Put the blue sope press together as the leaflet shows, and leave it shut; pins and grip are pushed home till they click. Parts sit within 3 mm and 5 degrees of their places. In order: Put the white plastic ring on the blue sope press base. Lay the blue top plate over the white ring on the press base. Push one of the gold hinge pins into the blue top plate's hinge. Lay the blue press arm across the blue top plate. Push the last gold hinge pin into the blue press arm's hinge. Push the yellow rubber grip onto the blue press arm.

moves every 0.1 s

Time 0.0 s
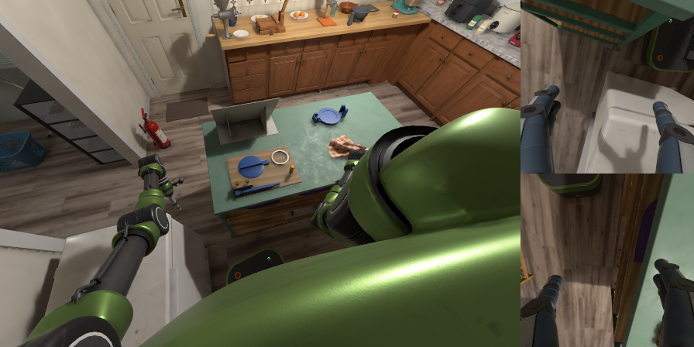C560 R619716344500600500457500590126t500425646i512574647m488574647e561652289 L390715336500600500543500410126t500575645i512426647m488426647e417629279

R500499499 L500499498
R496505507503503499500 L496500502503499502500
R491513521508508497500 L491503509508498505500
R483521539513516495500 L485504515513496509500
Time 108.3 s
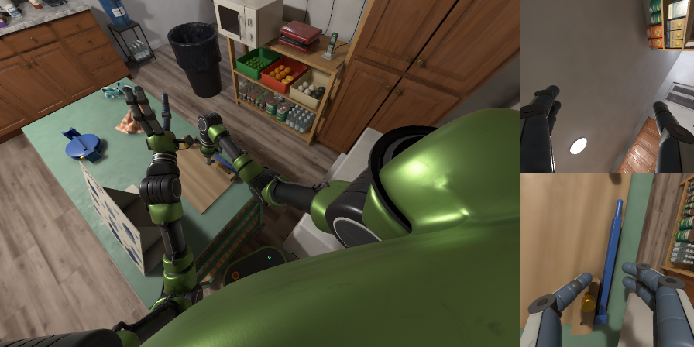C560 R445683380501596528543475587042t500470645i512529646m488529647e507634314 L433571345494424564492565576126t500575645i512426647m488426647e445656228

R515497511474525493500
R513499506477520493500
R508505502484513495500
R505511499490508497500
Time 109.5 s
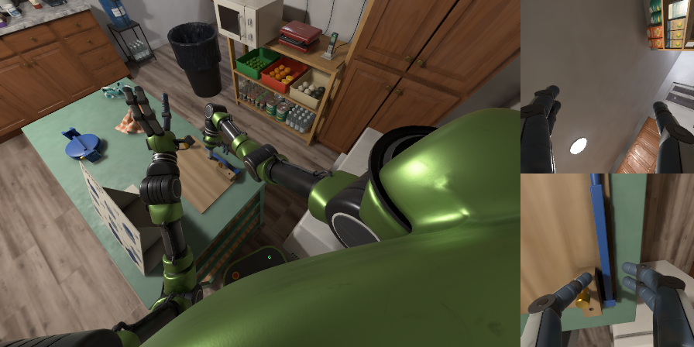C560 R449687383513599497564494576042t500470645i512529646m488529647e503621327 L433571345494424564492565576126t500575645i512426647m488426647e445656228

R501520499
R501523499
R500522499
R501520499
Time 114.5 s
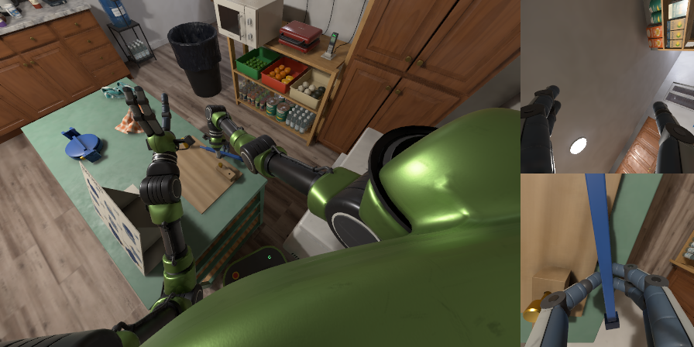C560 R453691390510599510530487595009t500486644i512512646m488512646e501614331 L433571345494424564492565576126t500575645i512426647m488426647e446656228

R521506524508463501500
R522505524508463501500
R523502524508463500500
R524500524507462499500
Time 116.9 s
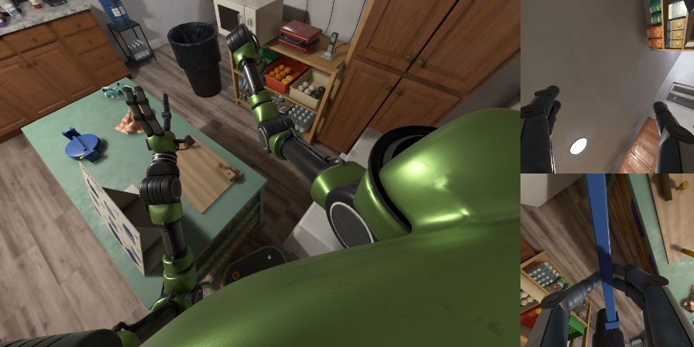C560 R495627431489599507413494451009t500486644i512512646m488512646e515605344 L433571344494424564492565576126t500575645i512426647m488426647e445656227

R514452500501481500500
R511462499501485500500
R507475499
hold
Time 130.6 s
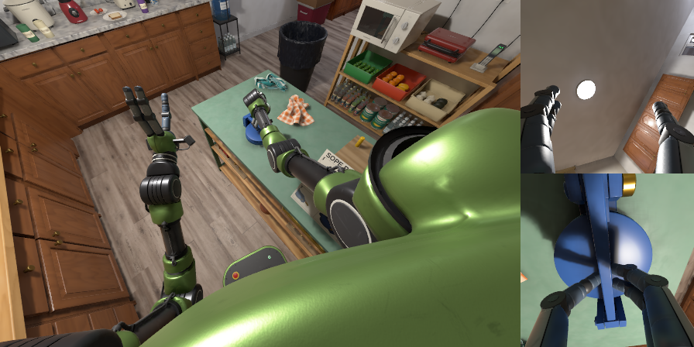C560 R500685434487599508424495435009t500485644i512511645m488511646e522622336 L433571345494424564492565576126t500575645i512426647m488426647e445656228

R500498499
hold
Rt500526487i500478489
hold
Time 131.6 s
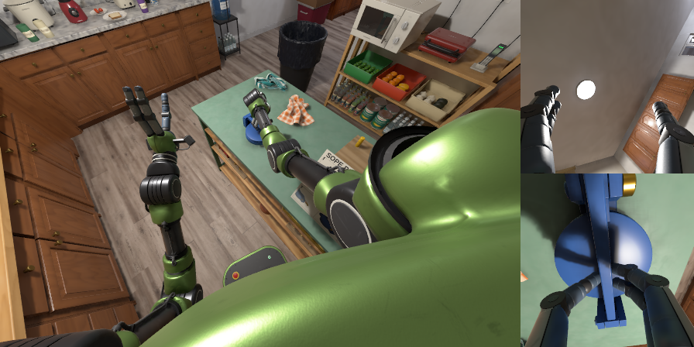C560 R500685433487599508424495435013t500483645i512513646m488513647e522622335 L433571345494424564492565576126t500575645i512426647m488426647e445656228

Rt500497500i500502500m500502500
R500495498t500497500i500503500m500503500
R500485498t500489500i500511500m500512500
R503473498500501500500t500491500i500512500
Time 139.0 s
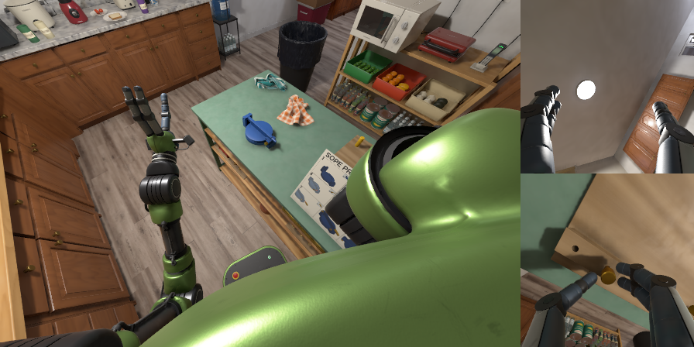C560 R692685362494600501401494516025t500478646i512520647m488521646e609613314 L433571345494424564492565576126t500575645i512426647m488426647e444656228

Rt500505500i500494500m500496500
Rt500505500i500494500m500496500
Rt500505500i500494500m500496500
Rt500505500i500494500m500496500
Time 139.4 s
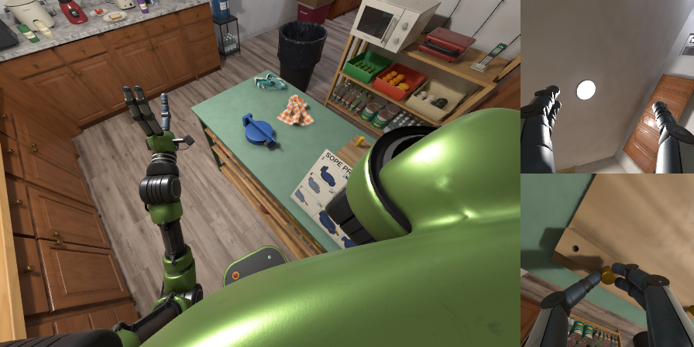C560 R692685362494600501401494516015t500483646i512514647m488517646e609613314 L433571345494424564492565576126t500575645i512426647m488426647e444656228

Rt500500499i500499499m500496500
Rt500499499m500495500
Rm500495500
Rt500513496i500490497m500494498
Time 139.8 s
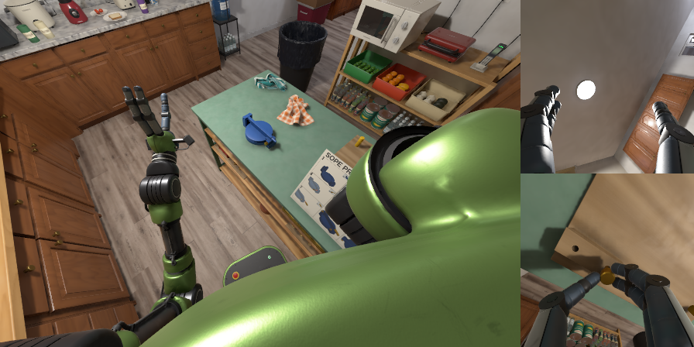C560 R692685362494600501401494516014t500482645i512514646m488513647e609613314 L433571345494424564492565576126t500575645i512426647m488426647e444656228

Rt500522491i500483494m500488495
Rm500489494
Rt500520490i500481492m500485493
hold
Rt500519491
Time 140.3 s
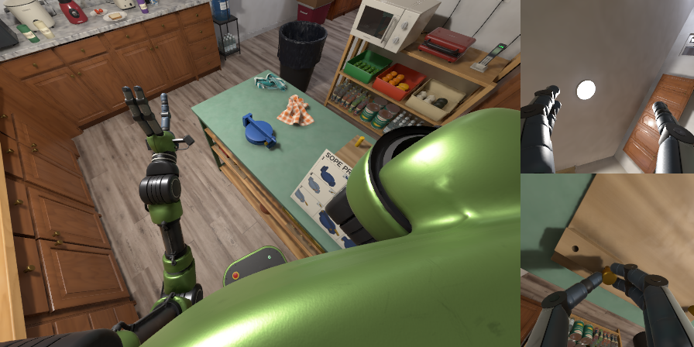C560 R692685362494600501401494516010t500486644i512513647m488513646e609613314 L433571345494424564492565576126t500575645i512426647m488426647e444656228

R499493499
R499483499
R499474499
R499468498
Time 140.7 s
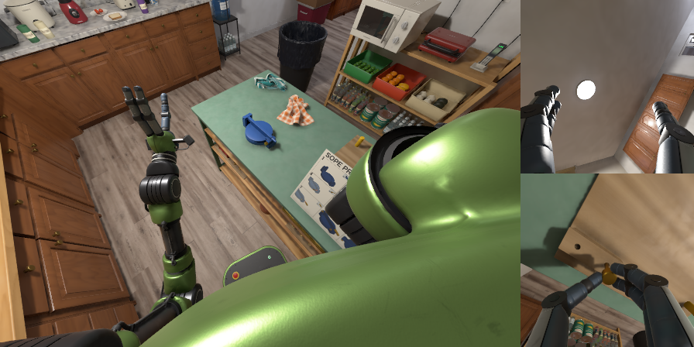C560 R692681362495600501401494516010t500486644i512513647m488513646e608614313 L433571345494424564492565576126t500575645i512426647m488426647e444656228

R497467500498498500500
R494469504493497499500t500520491i500480491m500484493
R485473511487495498500t500523489i500477489m500482491
R473476520482493497500t500525487i500475488m500480490
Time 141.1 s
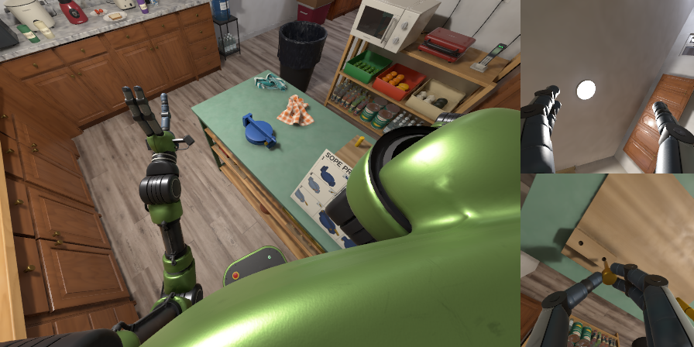C560 R690672364496600493401497513009t500486644i512513647m488513646e607614315 L433571345494424564492565576126t500575645i512426647m488426647e444656228

R460479529479492496500t500526486i500474487m500479490
R449482536478491495500m500479490
R441486539478491494500t500524488i500476488m500481491
R436489540479491494500t500518492i500481491m500486494
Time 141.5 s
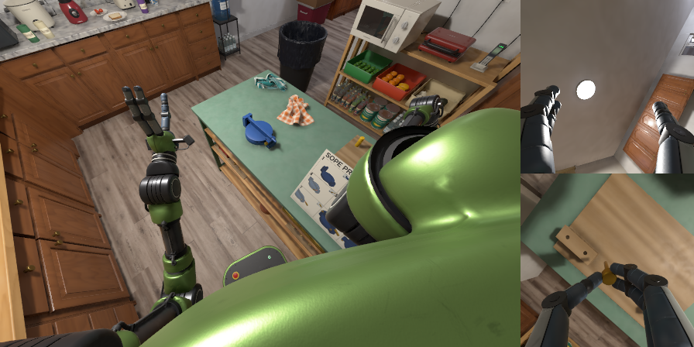C560 R677667373502596473400503505009t500486644i512512647m488513646e599612325 L433571345494424564492565576126t500575645i512426647m488426647e444656228

R433491539481491494500
R432492538483492494500
R431493536485492494500
R430495535486492493500
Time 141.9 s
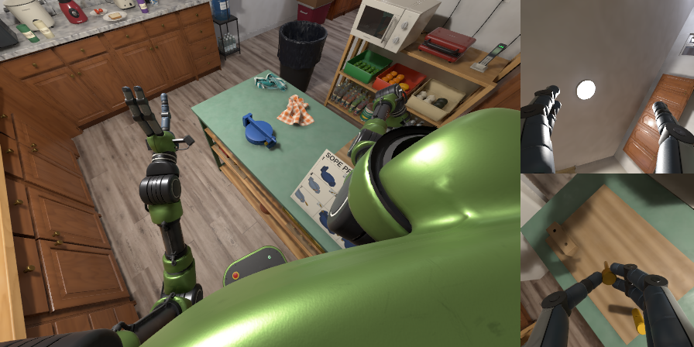C560 R657665385511589456401510494009t500486644i512513647m488513646e588611335 L433571345494424564492565576126t500575645i512426647m488426647e444656228

R429495533487491493500
R428496531488491493500
R428496529489490493500
R427498526490490493500
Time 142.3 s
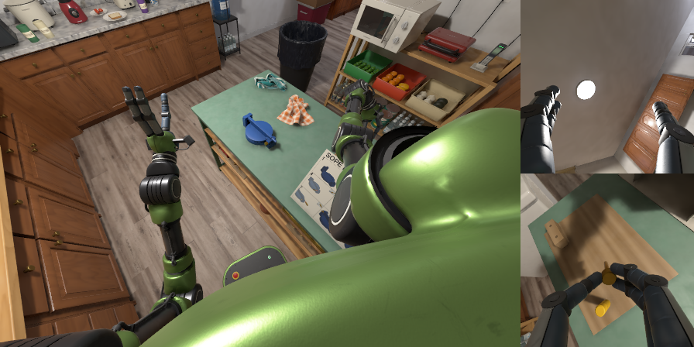C560 R633664396524580445403516481009t500486644i512513647m488513646e575610342 L433571345494424564492565576126t500575645i512426647m488426647e445656228

R426499524491490492500
R424501520491489492500
R423502516493488492500
R423505511494486492500
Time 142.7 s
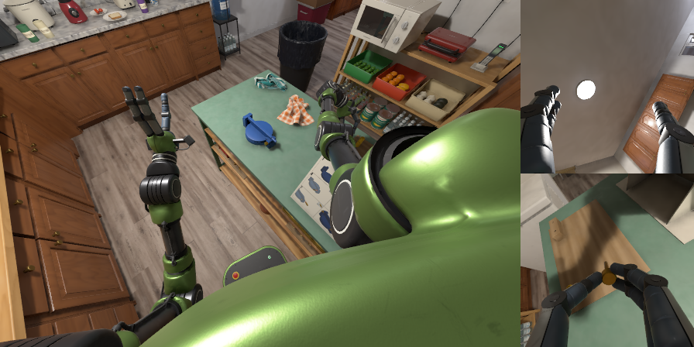C560 R614664402536573442407521470009t500486644i512513647m488513646e561611346 L433571345494424564492565576126t500575645i512426647m488426647e445656228

R423509503496484492500
R424513493499481492500
R428516482502479493500
R435517472504477495500t500521491i500478489m500483493
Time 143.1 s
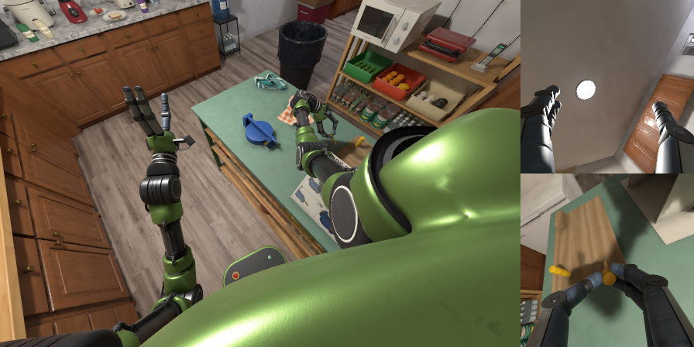C560 R591668403552568449416528453009t500486644i512512647m488513646e546625337 L433571345494424564492565576126t500575645i512426647m488426647e445656227

R443516463505476497500t500523488i500476487m500481491
R450515458506475499500t500526487i500474486m500479490
R457514456506476500500
R463512457506477501500
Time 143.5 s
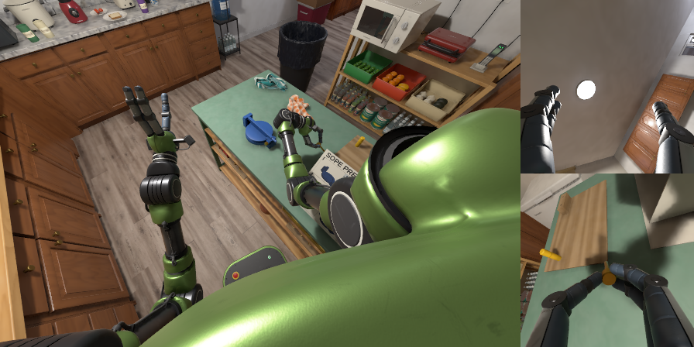C560 R573674391565570471434534433009t500486644i512512646m488512646e539644313 L433571345494424564492565576126t500575645i512426647m488426647e445656228

R469510460505479501500
R474509465504481501500
R478507470503484501500
R483506475502487501500
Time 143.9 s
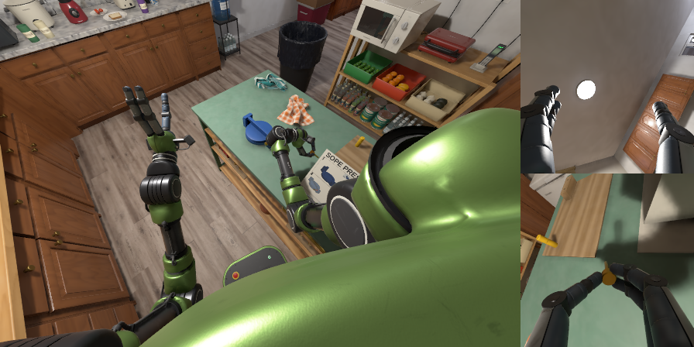C560 R566677382568572487447536423009t500486644i512512646m488513646e539653293 L433571345494424564492565576126t500575645i512426647m488426647e445656228

R488504482501491500500
R493502489
hold
R499500498500499500500
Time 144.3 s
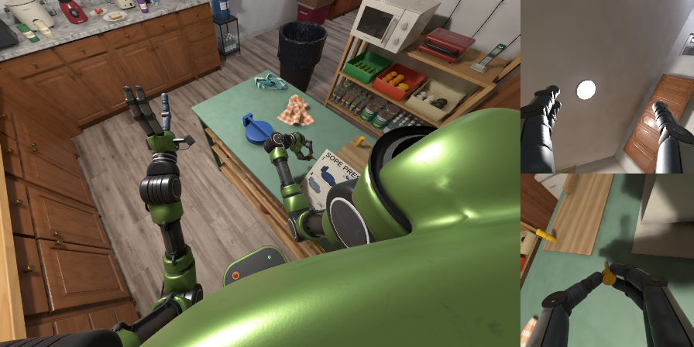C560 R563678378569572493453537420009t500486644i512512646m488513646e540654285 L433571345494424564492565576126t500575645i512426647m488426647e445656228

hold
hold
R500499498
B502501498
B507506492
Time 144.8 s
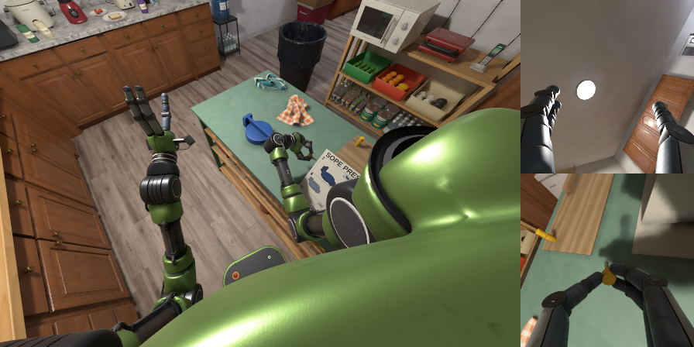C560 R563678378569572493454537419009t500486644i512512646m488513646e540654285 L433571345494424564492565576126t500575645i512426647m488426647e445656228

B515512483
B524518473
B532524465
B539529457
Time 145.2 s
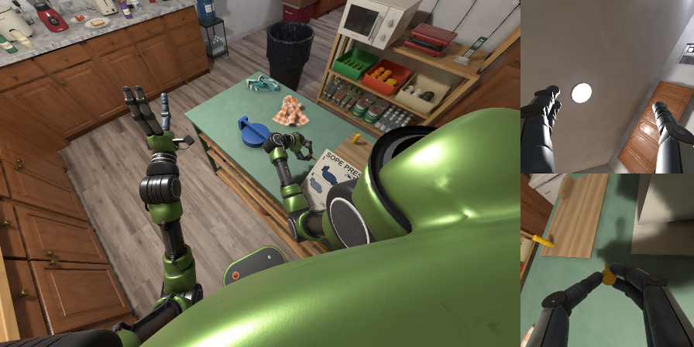C560 R562678378569572493454537419009t500486644i512512646m488513646e540654285 L433571345494424564492565576126t500575645i512426647m488426647e446656227

B546533450
R499499500 B551536444
B554539440
Rt500525487i500474485 B557540437
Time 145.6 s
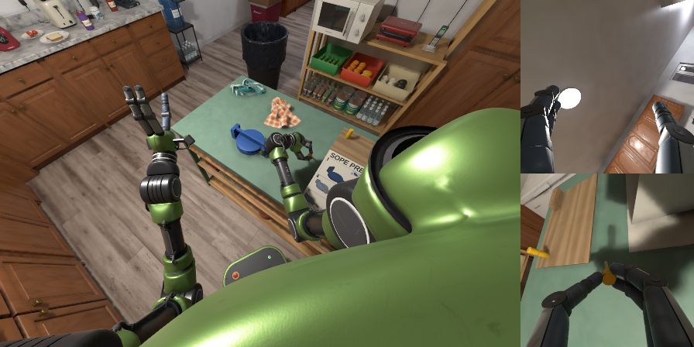C560 R563678378569572493454537419009t500486644i512512646m488513646e542654285 L433571345494424564492565576126t500575645i512426647m488426647e448656226

B559541436
B559541436
B557540438
B554538440
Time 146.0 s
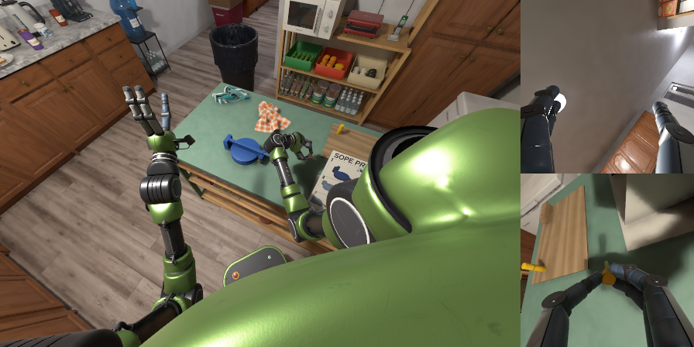C560 R563678378569572493454537419009t500486644i512511646m488512646e541654285 L433571345494424564492565576126t500575645i512426647m488426647e446656228

B550536445
B544533450
B538528457
B531523465
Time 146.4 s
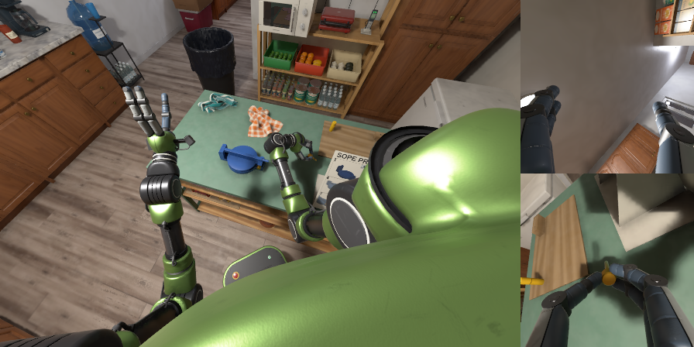C560 R563678378569572493454537420009t500486644i512511646m488512646e542654284 L433571345494424564492565576126t500575645i512426647m488426647e448656226

B524518474
B515512483
B507505492
hold
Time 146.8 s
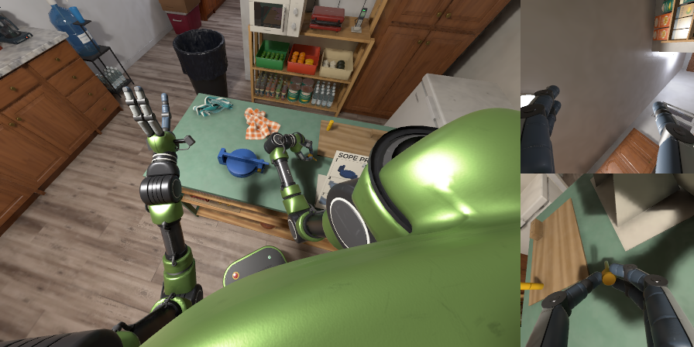C560 R563678377569572493454537419009t500486644i512511646m488512646e541654284 L434571344494424564492565576126t500575645i512426647m488426647e446656227

hold
hold
hold
hold
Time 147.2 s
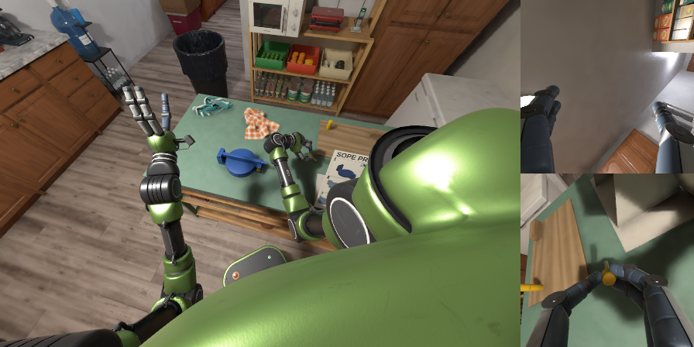C560 R562678378569572493454537419009t500486644i512511646m488512646e539654285 L433571345494424564492565576126t500575645i512426647m488426647e444656229

hold
hold
hold
hold
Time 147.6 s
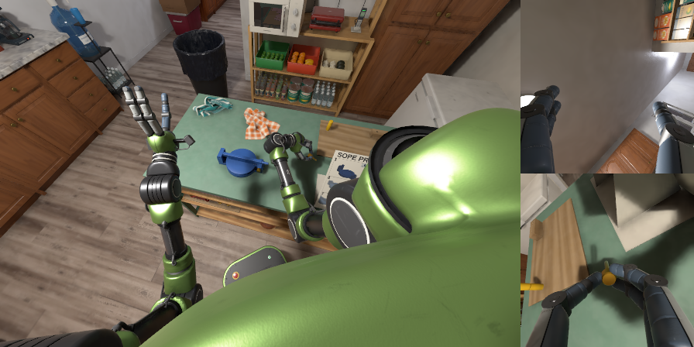C560 R563678378569572493454537419009t500486644i512511646m488512646e540654285 L433571345494424564492565576126t500575645i512426647m488426647e445656228

hold
hold
hold
R487497496502497498500
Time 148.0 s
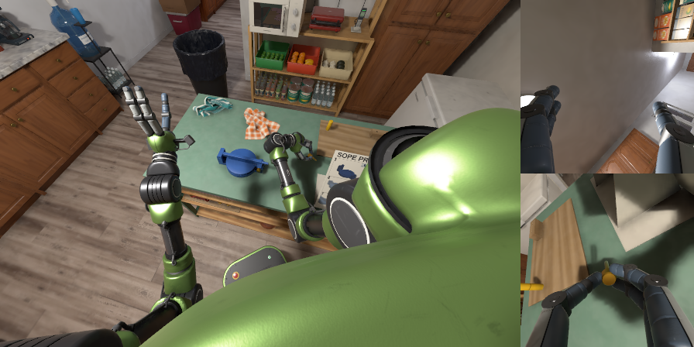C560 R563678378569572493454537419009t500486644i512511646m488512646e540654285 L433571345494424564492565576126t500575645i512426647m488426647e445656228

R473495493503494496500t500524488i500474485m500479489
R455493488505489494500
R441491486506485492500
R432490483508483491500
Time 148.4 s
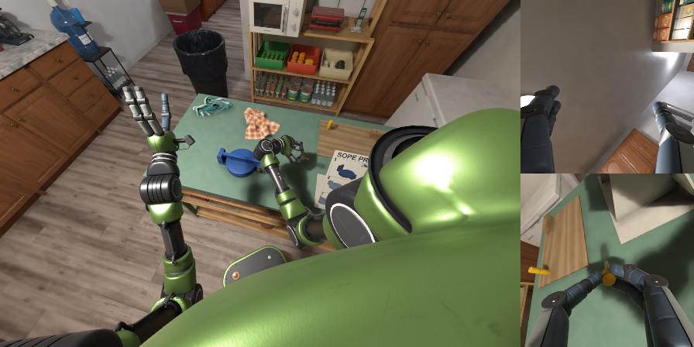C560 R549676375574567505466544417009t500486645i512511646m488512646e539655281 L433571345494424564492565576126t500575645i512426647m488426647e445656228

R427489482508482490500
R425490481508481490500
R424490481508481490500
R424492480508481489500
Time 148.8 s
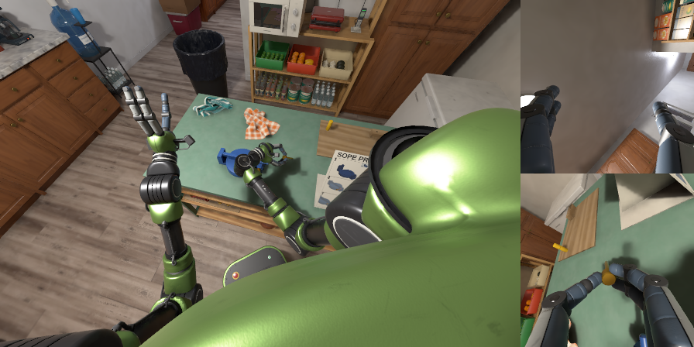C560 R526673371578558526488554416009t500486645i512511646m488512646e538656277 L433571345494424564492565576126t500575645i512426647m488426647e445656228

R424492480508480489500
R424494480508480489500
R424496479507480489500
R425499479507480489500
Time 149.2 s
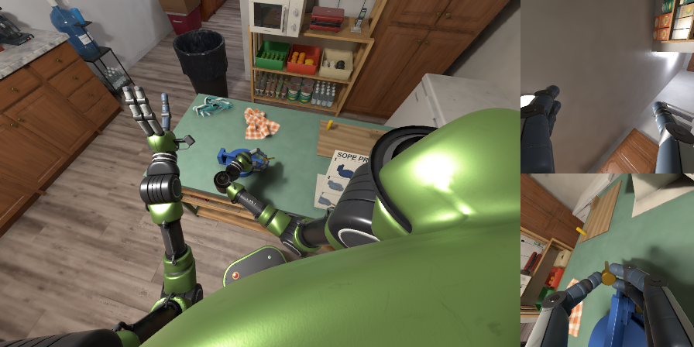C560 R506671366577547544509560420009t500486645i512511646m488512646e534655276 L433571345494424564492565576126t500575645i512426647m488426647e445656228

R425503480507480489500
R425507480507479489500
R425511481507479489500
R426516481506478489500
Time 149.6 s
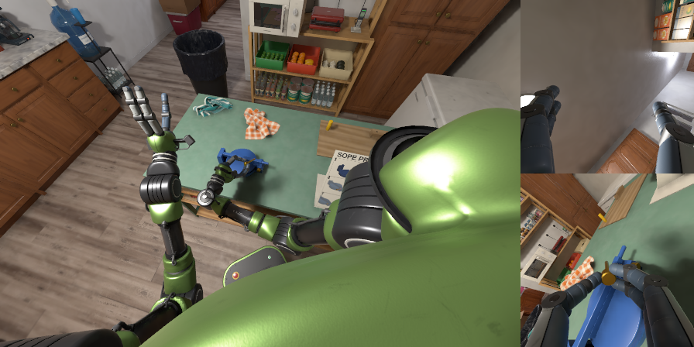C560 R480673360569532565536563431009t500486645i512511646m488512646e527654276 L433571345494424564492565576126t500575645i512426647m488426647e445656228

R427519483505478489500
R429523484505477488500
R431525485505477488500
R437525486505477487500
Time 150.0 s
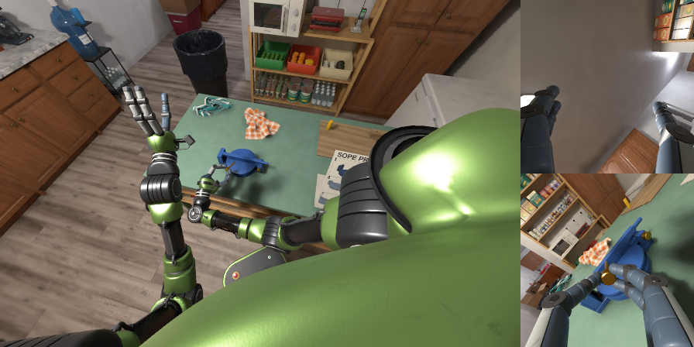C560 R458679355555520581558561446009t500486645i512511646m488512646e517651276 L433571345494424564492565576126t500575645i512426647m488426647e445656228

R443524488505478487500
R454521492505480487500
R465517496506482488500
R479512503505486490500
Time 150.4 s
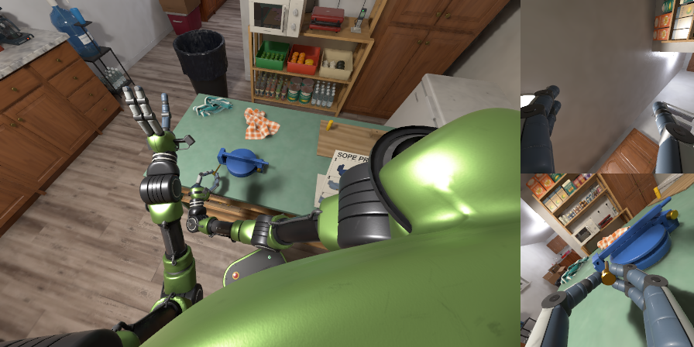C560 R443685353539508592576554464009t500486645i512511646m488512646e508648277 L433571345494424564492565576126t500575645i512426647m488426647e446656228

R490508509505489492500
R499504516t500522490i500475487m500481491
R504502519t500516494i500480490m500485494
R505500516m500486494
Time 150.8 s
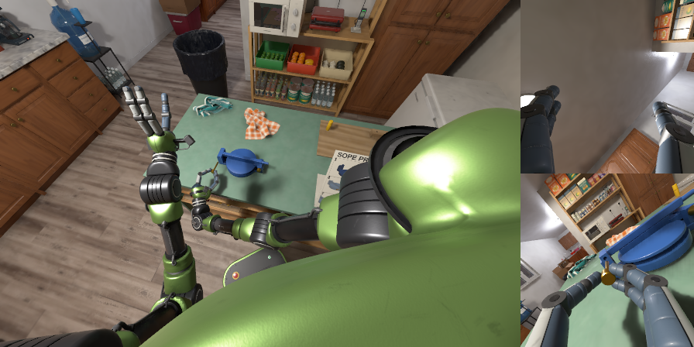C560 R442687358532502595581551471009t500485645i512511646m488512646e507647279 L433571345494424564492565576126t500575645i512426647m488426647e445656228

Rt500517493
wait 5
R501499500
R502499500
hold
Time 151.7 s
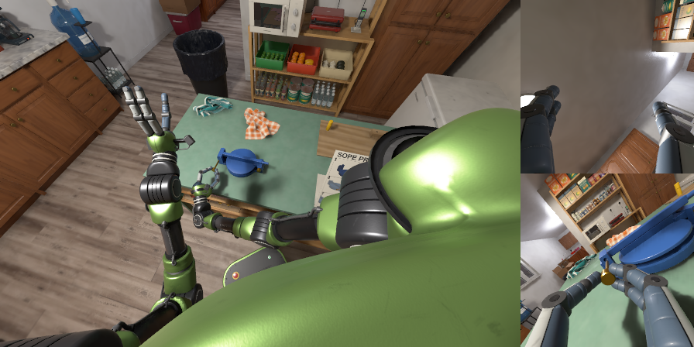C560 R442687360532503595581551471009t500485645i512511646m488512646e508648279 L433571345494424564492565576126t500575645i512426647m488426647e445656228

hold
hold
hold
R501499501
R502500503501499500500
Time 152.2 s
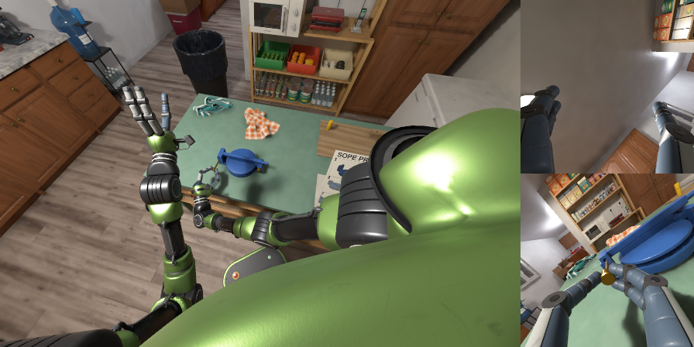C560 R442687360532503595581551471009t500485645i512511646m488512646e508648279 L433571345494424564492565576126t500575645i512426647m488426647e445656228

R503500505
R503500506502498499500
R504500507
R503499507501498500500
